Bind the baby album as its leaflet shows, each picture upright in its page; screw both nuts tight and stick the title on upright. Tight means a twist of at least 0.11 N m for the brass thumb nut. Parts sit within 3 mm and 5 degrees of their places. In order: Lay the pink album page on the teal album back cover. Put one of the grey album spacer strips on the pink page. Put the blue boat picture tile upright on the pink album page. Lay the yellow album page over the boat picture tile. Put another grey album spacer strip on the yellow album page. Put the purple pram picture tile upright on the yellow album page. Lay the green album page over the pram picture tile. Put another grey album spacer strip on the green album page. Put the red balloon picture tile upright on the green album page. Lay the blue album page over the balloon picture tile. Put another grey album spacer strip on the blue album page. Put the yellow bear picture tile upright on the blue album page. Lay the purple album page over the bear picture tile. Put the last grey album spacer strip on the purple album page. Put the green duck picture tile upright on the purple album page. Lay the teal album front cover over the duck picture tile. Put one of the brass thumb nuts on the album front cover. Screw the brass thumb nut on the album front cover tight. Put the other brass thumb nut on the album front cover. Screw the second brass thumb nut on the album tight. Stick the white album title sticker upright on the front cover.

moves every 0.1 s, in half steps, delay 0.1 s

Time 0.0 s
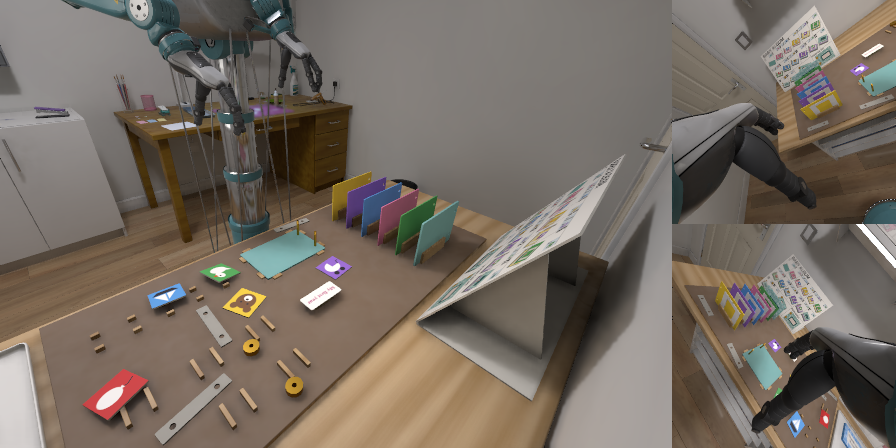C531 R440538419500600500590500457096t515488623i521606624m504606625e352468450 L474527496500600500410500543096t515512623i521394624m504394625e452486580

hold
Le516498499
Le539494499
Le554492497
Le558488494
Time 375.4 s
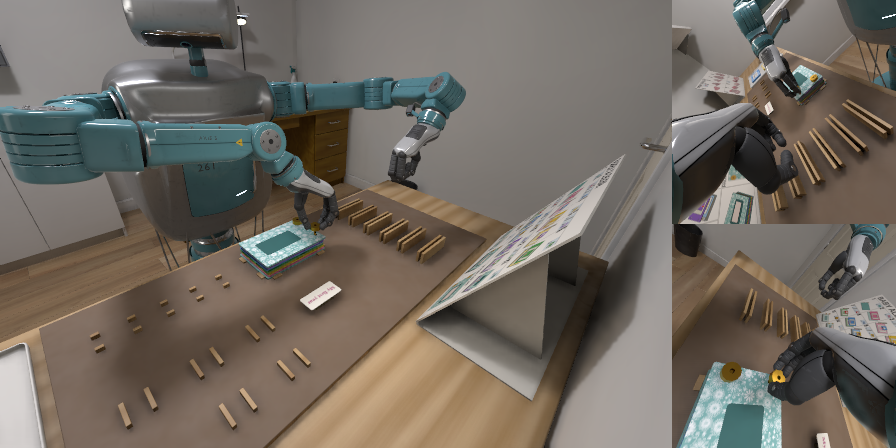C531 R493587400500600500594500533017t516530624i524562625m506562625e411530350 L544570423500600500570500572002t518465606i518441608m506456574e535531502

R497506499499500491500
R497506499500500493500
R500504500
hold
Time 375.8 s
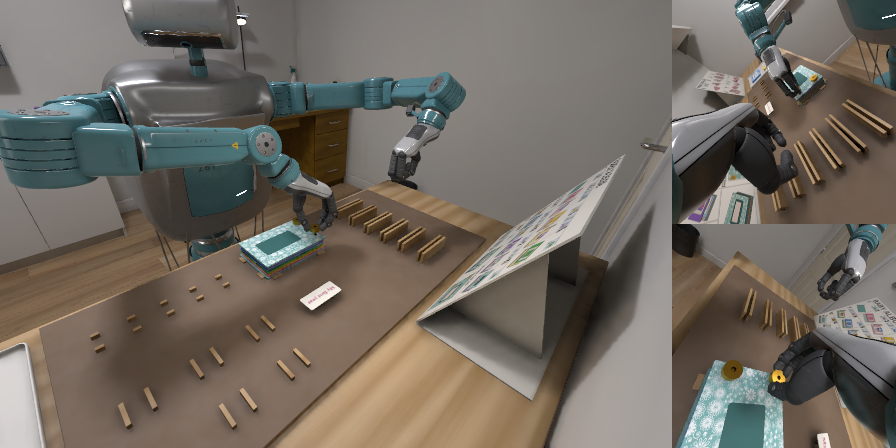C531 R493588400504600500594496533017t516530624i524562625m506562625e410531349 L544570423500600500570500572002t518465606i518441608m506456574e535531502

R500502500
hold
R499504498
R500504500
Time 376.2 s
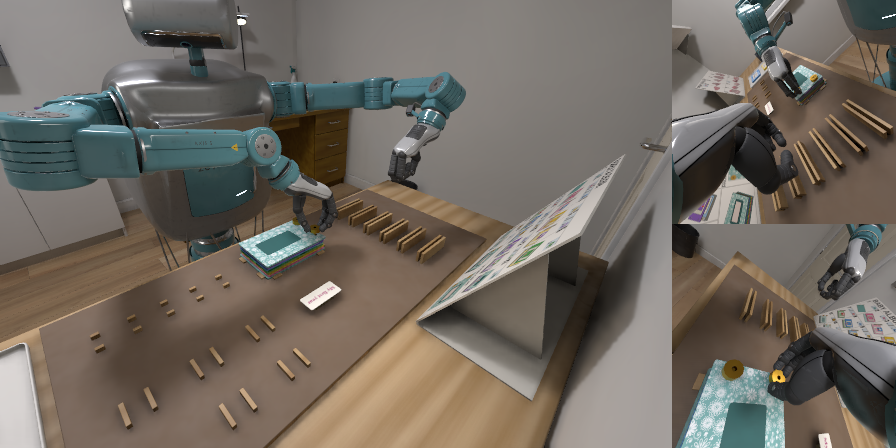C531 R493588400504600500594496533017t516530624i524562625m506562625e410531349 L544570423500600500570500572002t518465606i518441608m506456574e535531502

hold
R500504500
R500504500
hold
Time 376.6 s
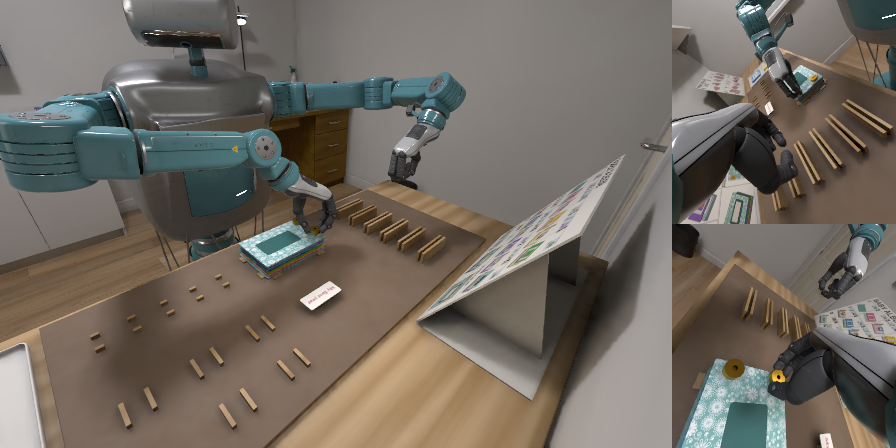C531 R493589400504600500594496533017t516530624i524562625m506562625e410532349 L544570424500600500570500572002t518465606i518441608m506456574e535531502

hold
R500502500
hold
R500504500
hold
Rt500510497
Rt500512496i499494498m499493497
Rt500514496i499493498m499492497
hold
R499502498500510500500t500512497i499494499m500493498
R499502498500526500500t500511497m500494497
R500504500503554501500i499495498m500494497
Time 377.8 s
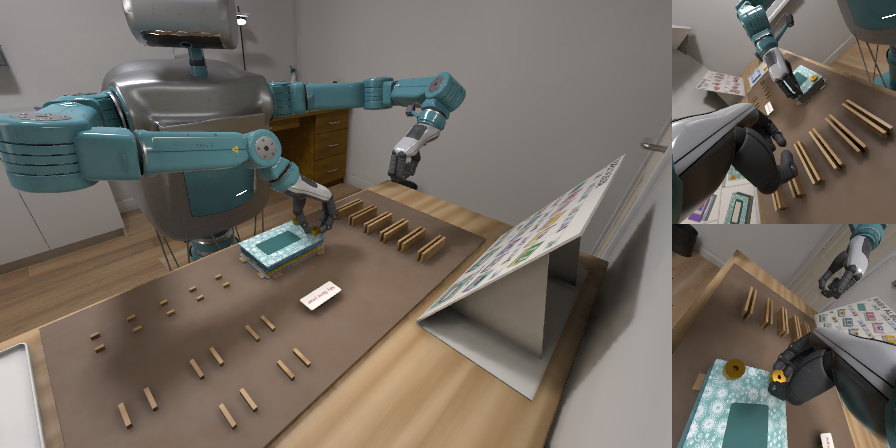C531 R493589400504600500595496530016t515530624i524561625m506561625e410532349 L544570424500600500570500572002t518465606i518441608m506456574e535531502

R500504500503578501500t501509497i499495498
R499504498503592501500t501509498m500494498e545502526
R499502498504598500500
R500502500503600498500e565502547
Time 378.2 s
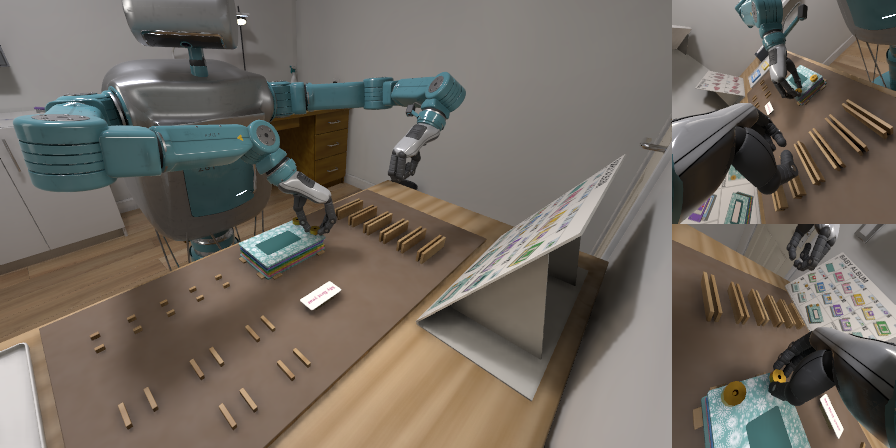C531 R493589400504600500598497480016t515530624i524562625m506561625e416533352 L544570424500600500570500572002t518465606i518441608m506456574e535531502

R500502500502598499500
R500502500503598501500
R500504500503598501500e564506564
R500502500503598501500e558494565
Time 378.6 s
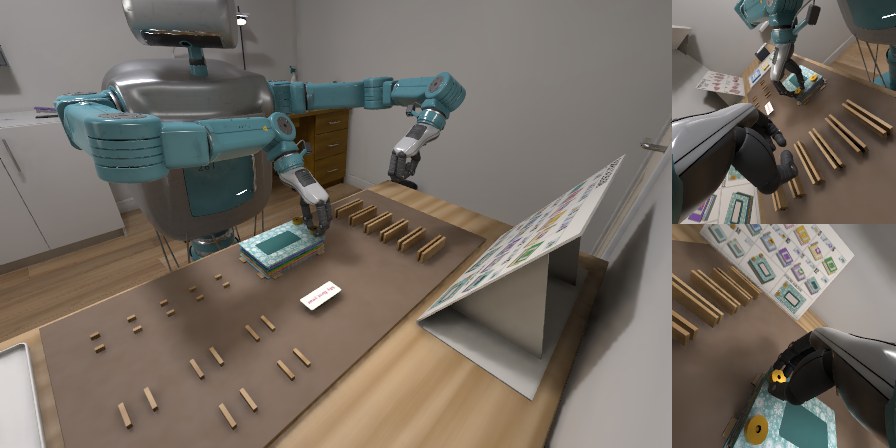C531 R493589400504600500560498420016t515530624i524562625m506561625e429534363 L544570424500600500570500572002t518465606i518441608m506456574e535531502

R500502500503598501500e550502565
R498502501503600501500e541510562
R498502501503598501500i499496499m500495498e535494560
R498502501503598501500e530478559
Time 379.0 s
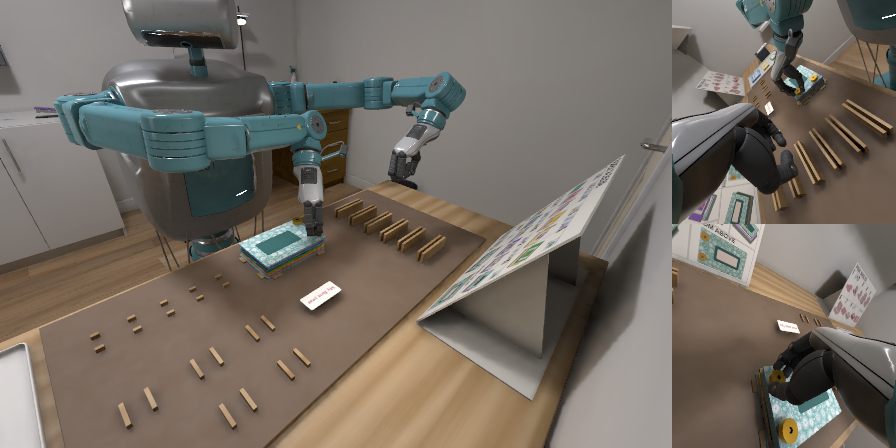C531 R493589399504600500492501400016t515530624i524561625m506561625e439535377 L544570424500600500570500572002t518465606i518441608m506456574e535531502

R498502501502594499500e525478555
R500502500502562499500
hold
hold
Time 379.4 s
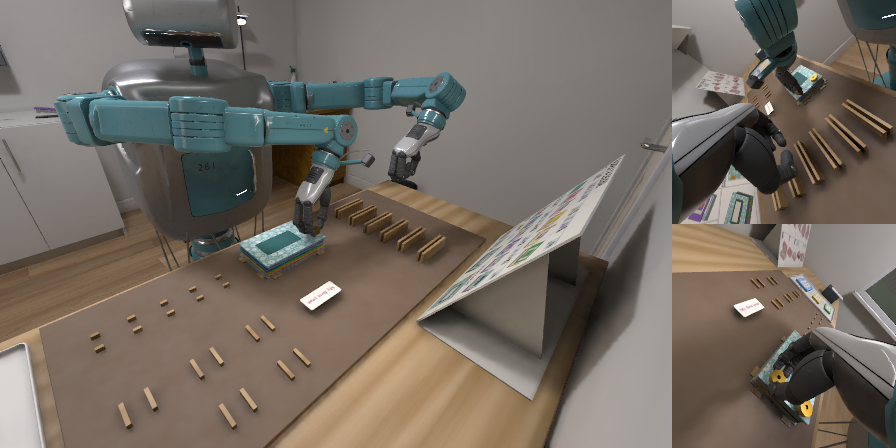C531 R493589399504600499436502423016t515530624i524562625m506561625e445531387 L544570424500600500570500572002t518465606i518441608m506456574e535531502

R501502502500500500500
hold
R500502500
Rt501508498i499496499m500497499
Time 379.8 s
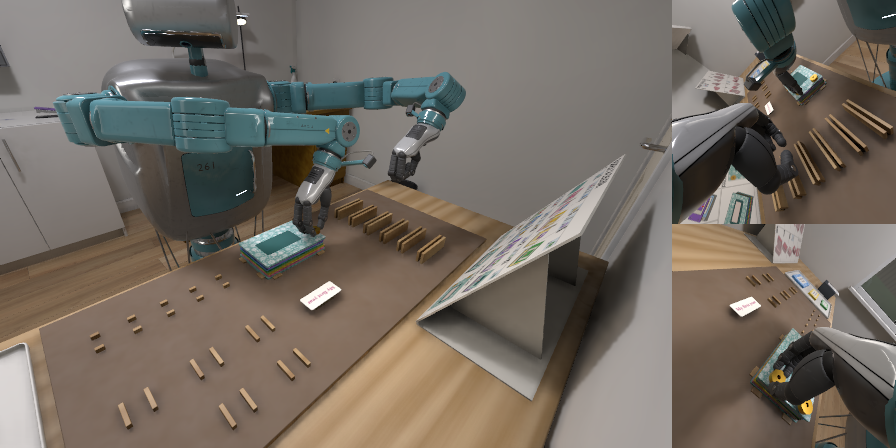C531 R493589399504600499434502425016t515530624i524562625m506561625e445532388 L544570423500600500570500572002t518465606i518441608m506456574e535531502

R500502500501496502500t500503500i500499500m500499500
R502502499500494504500t500499500i500501500m500501500e501492506
R502502499501492506500t500499500i500501500m500501500
R502504499500490504500t500498500i500502500m500502500
R500502500499480503500t500498500i500503500m500503500
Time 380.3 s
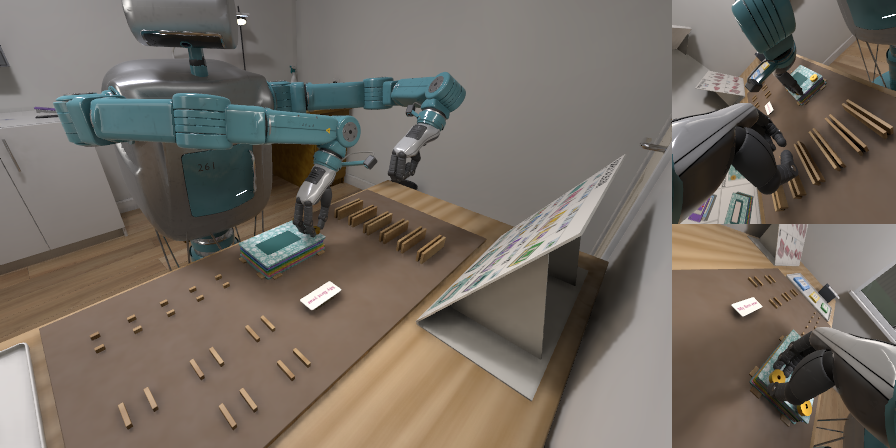C531 R493589399501600500437501422019t515528625i524563625m506562625e445531389 L544570424500600500570500572002t518465606i518441608m506456574e535531502

R500502500501462502500t500495500i500506500m500507500e493500481
R502500499500436500500t500495500i500507500m500508500
R501500497500412500500e472498444
R499500498500400500500e463504433
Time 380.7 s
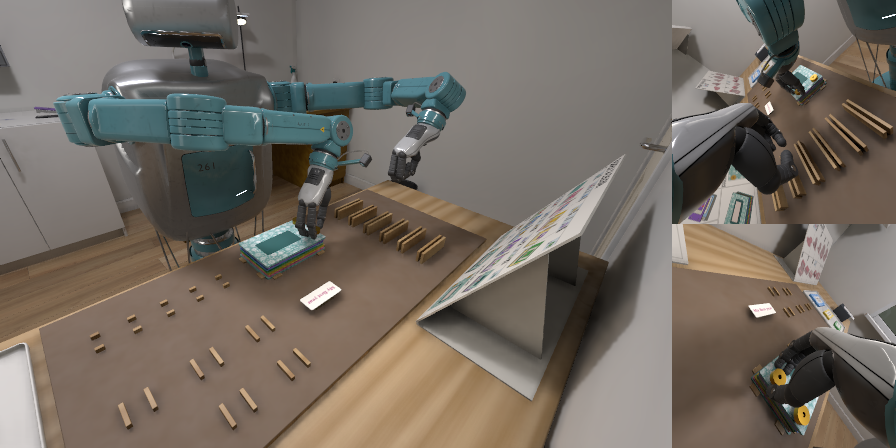C531 R493590399500600500462500408029t515524625i524568625m506568625e443530385 L544570424500600500570500572002t518465606i518441608m506456574e535531502

R500500500502396499500e458510429
R500500500502396499500
R500500500500398500500e444502429
R500498500500398500500m501500501
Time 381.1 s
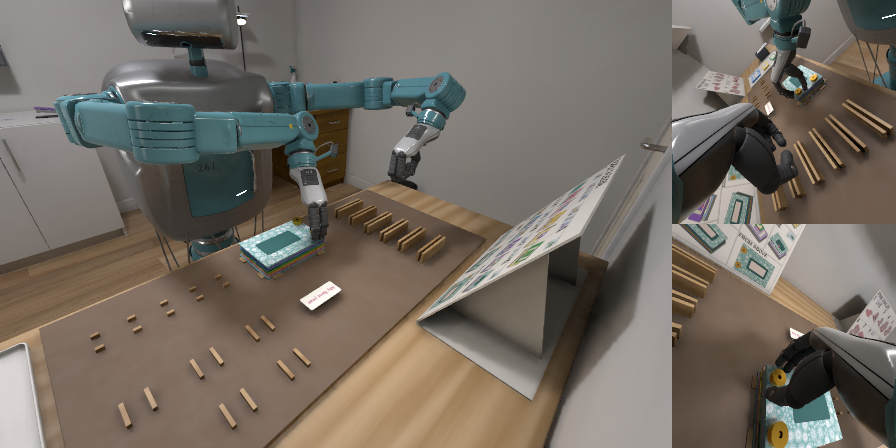C531 R493590399500600500536500407033t515522624i524571625m506571625e435531370 L544570424500600500570500572002t518465606i518441608m506456574e535531502

R498500501501398502500
R499500498501396502500
R499500498502396499500
R500500500502402499500e440504460
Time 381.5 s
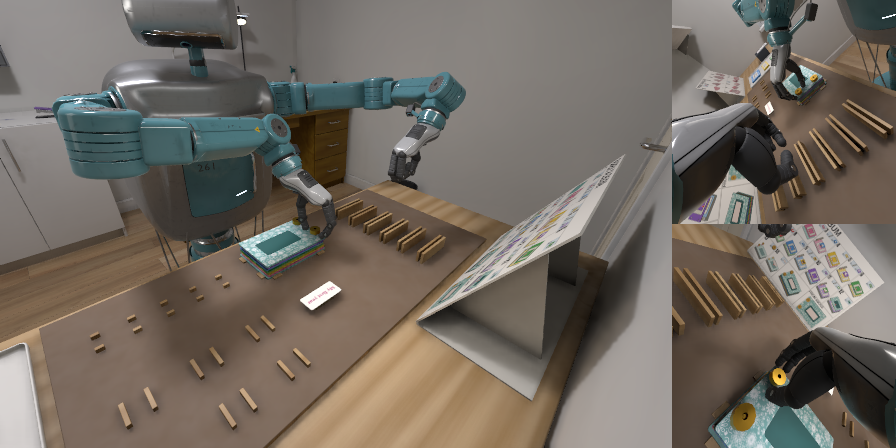C531 R493590399499600499591500458034t515522624i524571625m507571626e421531356 L544570423500600500570500572002t518465606i518441608m506456574e535531502

R502502499503406501500
R502502499503412501500
R502502499503418501500
R502500499503422501500
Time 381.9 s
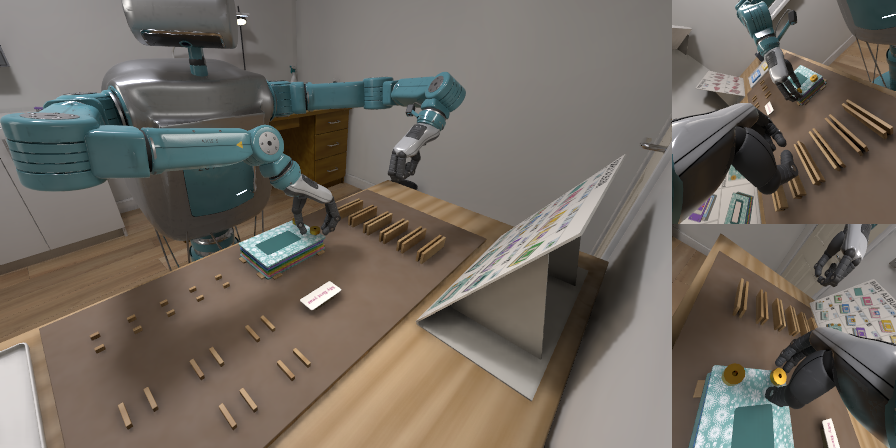C531 R492590399500600499596501527034t515522624i524571625m507571626e411532350 L544570424500600500570500572002t518465606i518441608m506456574e535531502

R502498499502422499500
R502500499500414500500
R502502499500404500500
R501500502500398500500
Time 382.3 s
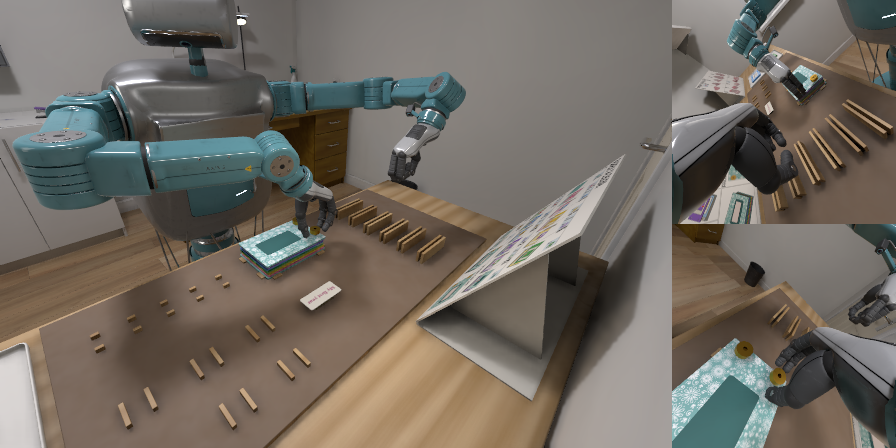C531 R493590399500600500564500577034t515522624i524571625m507571626e414539351 L544570423500600500570500572002t518465606i518441608m506456574e535531502

R498500501500394500500e578510560
R500500500500394500500
R500500500499396498500e586482585
R501500502497396499500
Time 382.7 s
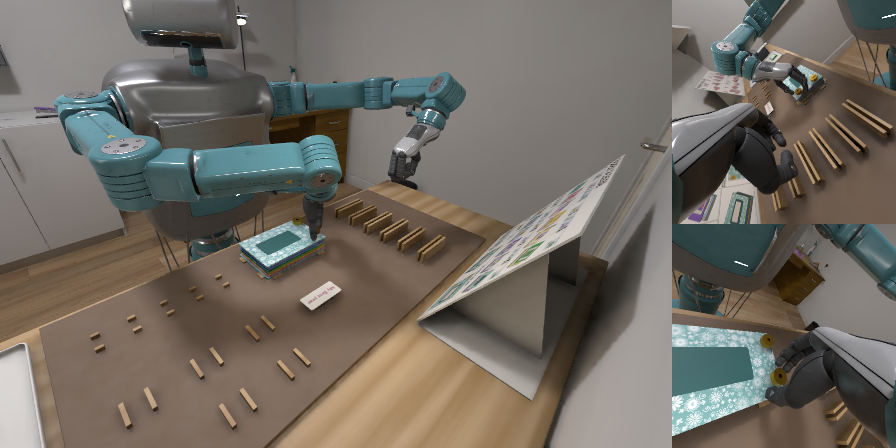C531 R493590399500600501493499600034t515522624i524571625m507571626e429543363 L544570423500600500570500572002t518465606i518441608m506456574e535531502

R500500500496396500500
R500500500496410500500
R500500500496436500500e539478584
R499500498496454500500
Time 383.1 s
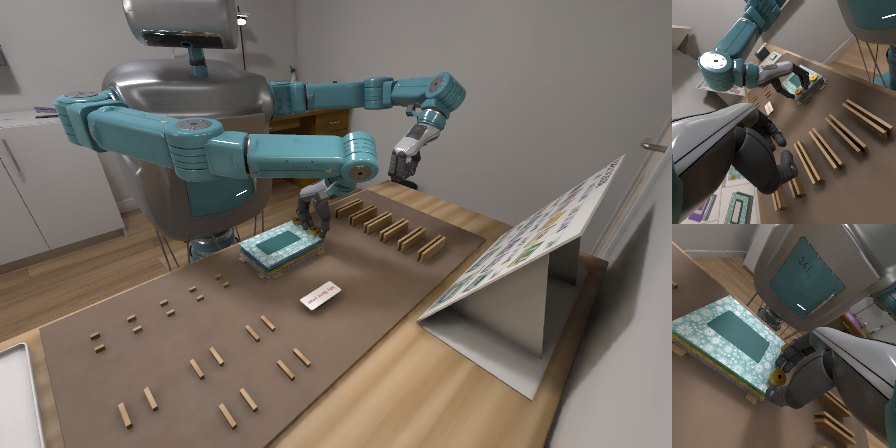C531 R493590400500600502429499570034t515522624i524571625m507571626e444540385 L544570424500600500570500572002t518465606i518441608m506456574e535531502

R498498497497462499500
R499500498497476499500
hold
hold
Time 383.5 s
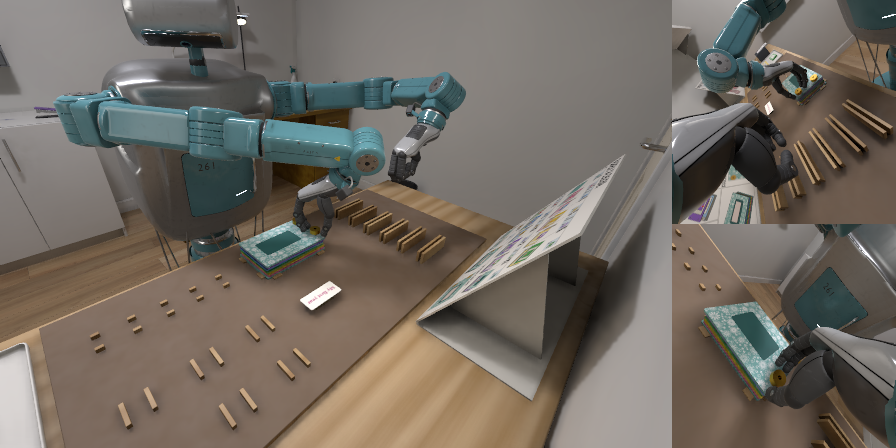C531 R492590399500600500412500548034t515522624i524571625m507571626e447537395 L544570424500600500570500572002t518465606i518441608m506456574e535531502

R500498500500500500500
hold
R500500500500502500500t500504500i500496500m500496500
R503500501500512500500t500506500i500495500m500494500
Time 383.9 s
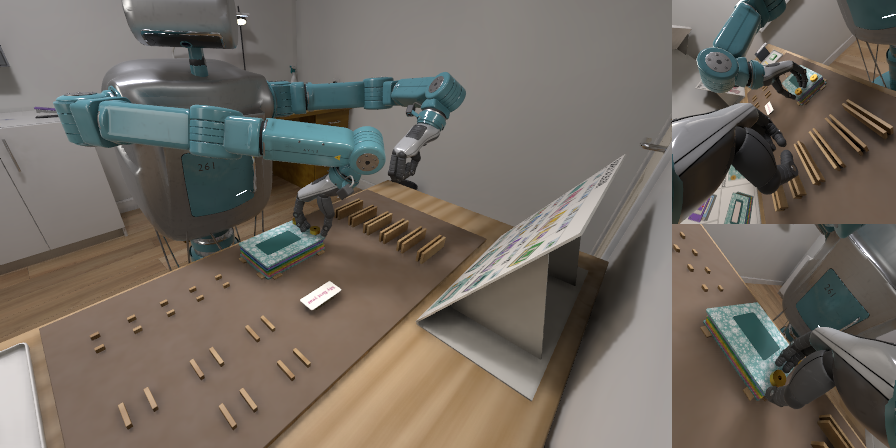C531 R492590399500600500412500547034t515522624i524571625m507571626e447537395 L544570423500600500570500572002t518465606i518441608m506456574e535531502

R504498502500520500500i500494500m500494500
R503498501500516500500t500505500i500494500m500494500
R500500500500508500500t500505500i500494500m500494500
R500500500500512500500i500494500m500494500
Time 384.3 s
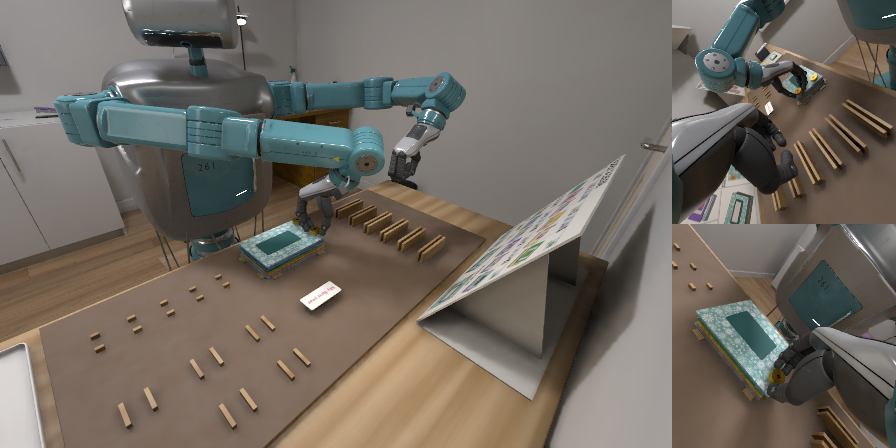C531 R493589400500600500417500556022t515528624i524565626m507565626e447537393 L544570423500600500570500572002t518465606i518441608m506456574e535531502

R500500500500524500500t500501499i499498499m500498499
R499502498500552500500t500505498i499498499m499497498e472506428
R501502497500578500500t501510497i498496498m499496497
R501500497502590499500t502511497
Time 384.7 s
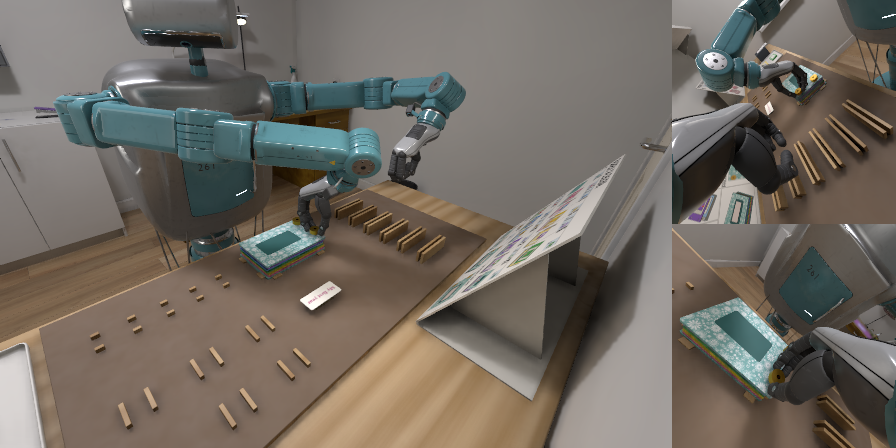C531 R493590400500600499431500572018t515528624i524562625m507562626e444537385 L544570424500600500570500572002t518465606i518441608m506456574e535531502

R500500500502594499500i499494498m500495498e433496400
R500500500502594499500
R500500500502594499500
R500500500502594499500e427474437
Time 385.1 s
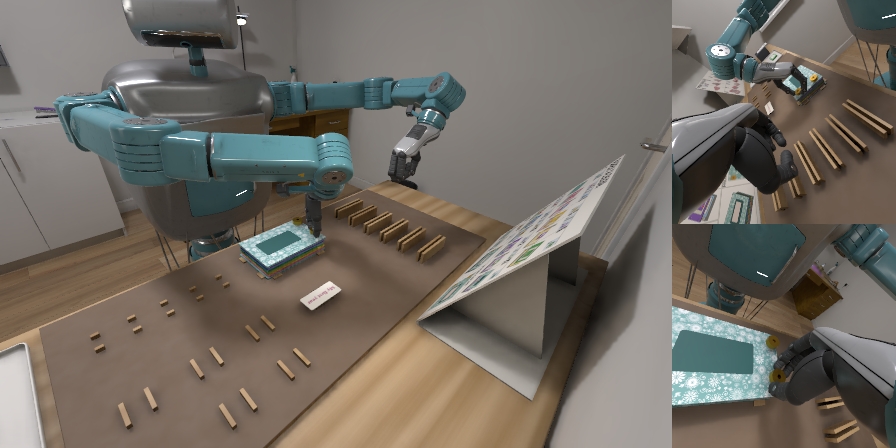C531 R493590399500600499491501600017t515530624i524562625m506561625e430536364 L544570423500600500570500572002t518465606i518441608m506456574e535531502

R500500500503594501500
R500500500503586501500
R500500500502572499500e464444485
R498500501500542500500
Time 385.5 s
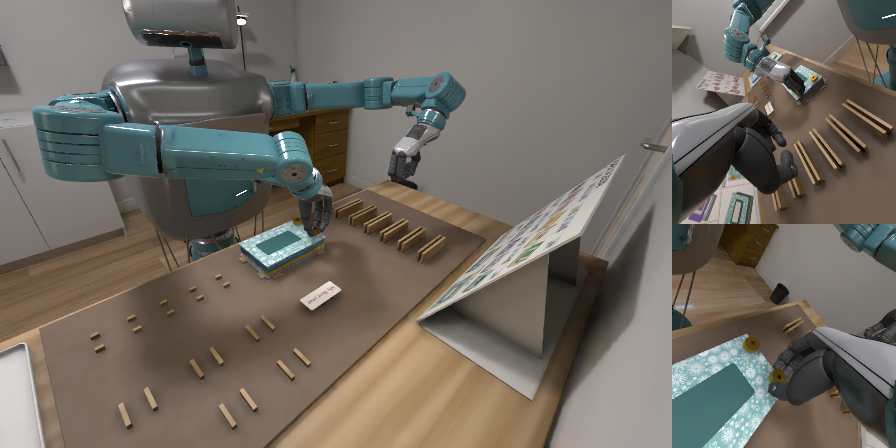C531 R493590399500600500555500583017t515530624i524562625m506561625e417529353 L544570423500600500570500572002t518465606i518441608m506456574e535531502

hold
hold
hold
hold
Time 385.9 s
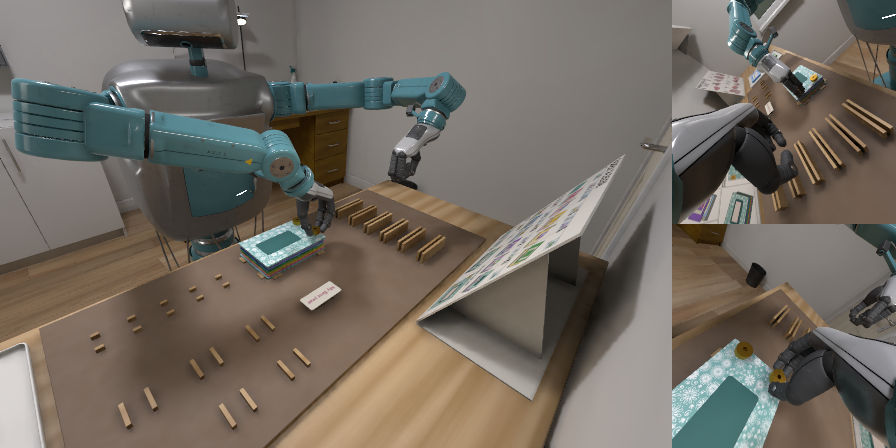C531 R493590400500600500570500572016t515530624i524562625m506561625e415524353 L544570423500600500570500572002t518465606i518441608m506456574e535531502

R500498500
hold
R498498501
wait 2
R500498500500502500500
R500498500500512500500
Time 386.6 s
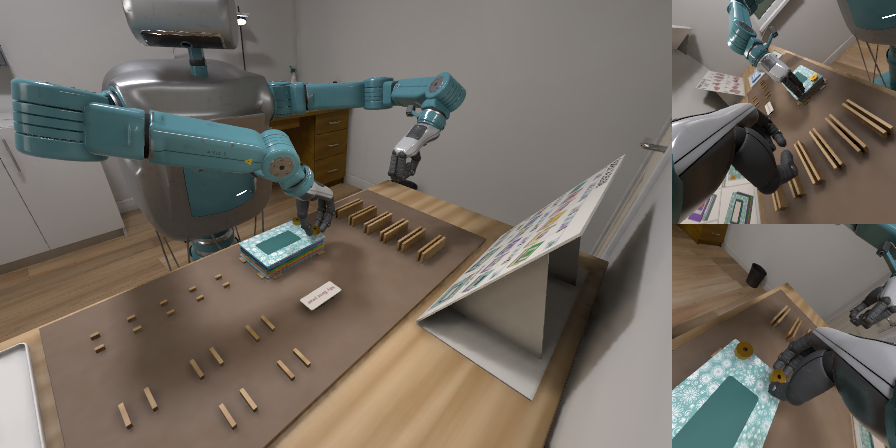C531 R493589400500600500570500572016t515530624i524562625m506561625e415524353 L544570423500600500570500572002t518465606i518441608m506456574e535531502

R500498500500524500500
R500498500500542500500
R500498500499554498500e504408537 Le500502500
R500498500499554498500
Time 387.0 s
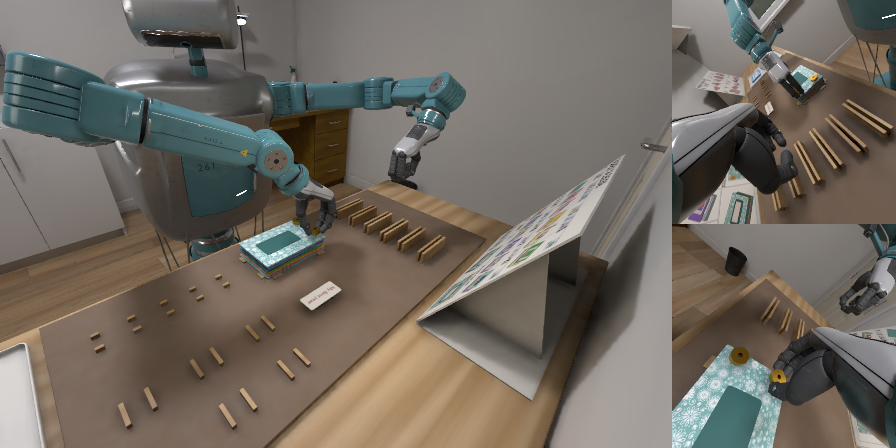C531 R493589400499600500581500558017t515530624i524562625m506561625e414517354 L544570423500600500570500572002t518465606i518441608m506456574e535531502

R500498500500550500500e518412562
R497500499501550502500e511456536
R498500501501554502500e501504497
R500500500500562500500e504542476
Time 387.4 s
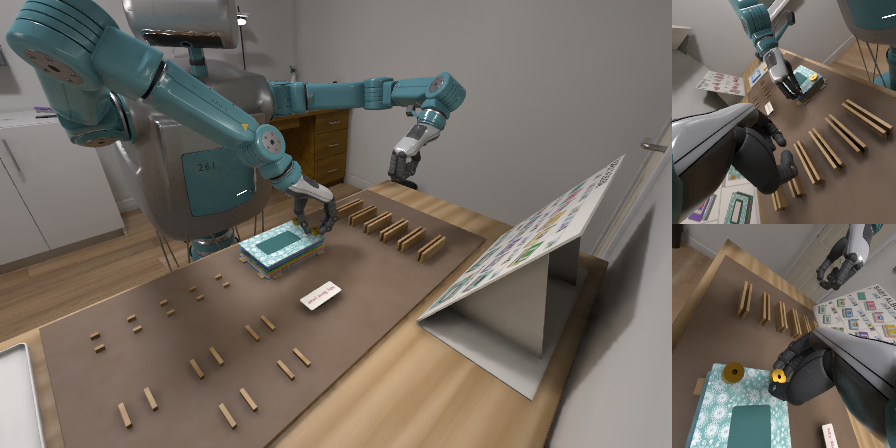C531 R493589400499600500598501520016t515530624i524562625m506561625e417501365 L544570424500600500570500572002t518465606i518441608m506456574e535531502

R500498500502572499500e512560474
R500498500502584499500e529544498
R500498500500596500500
R501498502498602501500
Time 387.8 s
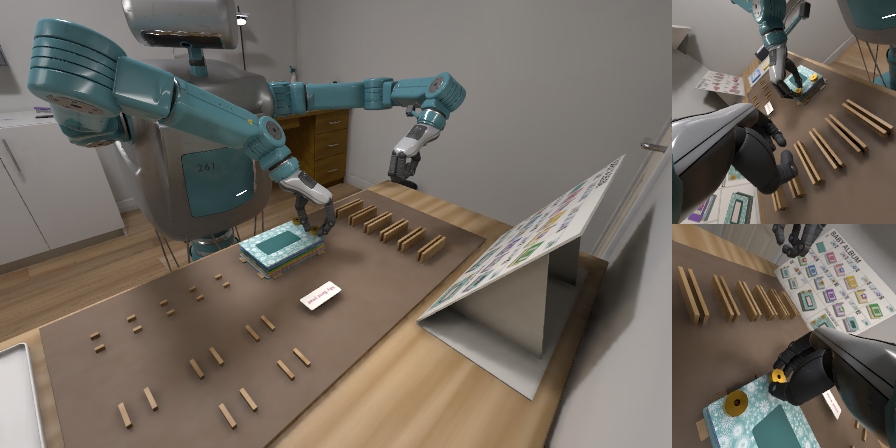C531 R493589400500600501594500465016t515530624i524562625m506561625e419509362 L544570423500600500570500572002t518465606i518441608m506456574e535531502

R501498502498604501500
R500498500500602500500e562550546
R500498500500602500500e556592529
R500498500500604500500e552612531
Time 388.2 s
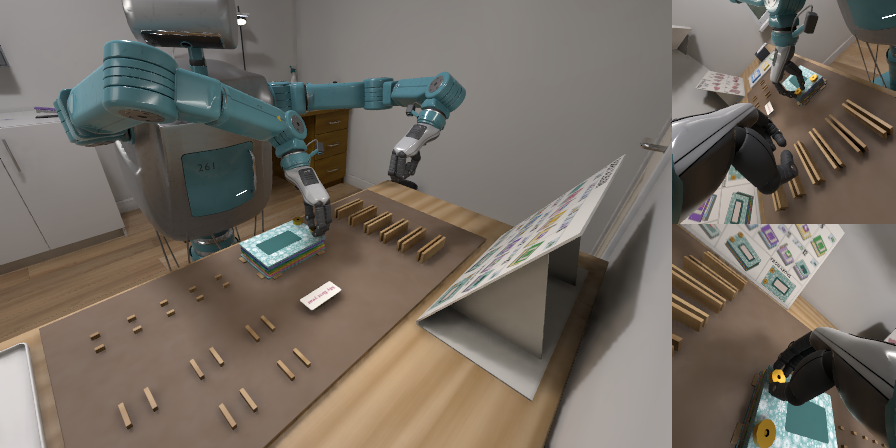C531 R493589400500600500552500415016t514530624i524562625m506561625e432514372 L544570424500600500570500572002t518465606i518441608m506456574e535531502

R498500501499604503500e548592546
R498500501499604503500e541550557
R498500501501604502500e535508563
R498498501501584502500t504510498m500496499e524488553
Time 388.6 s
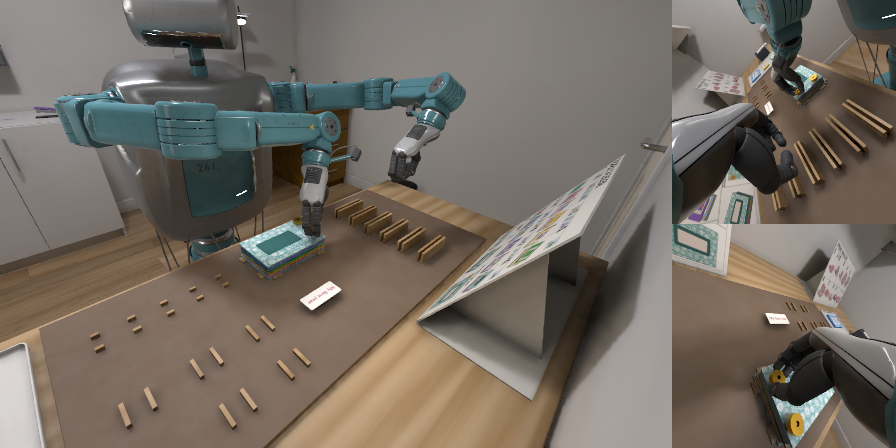C531 R493589399501600500470500405016t514530624i524562625m506561625e442532381 L544570423500600500570500572002t518465606i518441608m506456574e535531502

R498498501501544502500
R498498501501514502500
hold
hold
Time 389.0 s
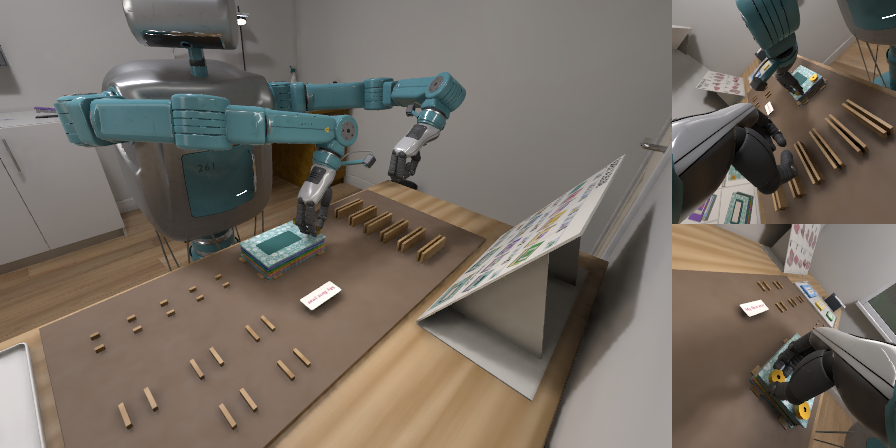C531 R493589400500600500444500417017t515530624i524562625m506561626e445531388 L544570423500600500570500572002t518465606i518441608m506456574e535531502

hold
R498500501500494500500t501505499i499497499m500498499
R500500500500488500500t499500500i500499500m500501500
R500498500500476500500t500499500i500501500
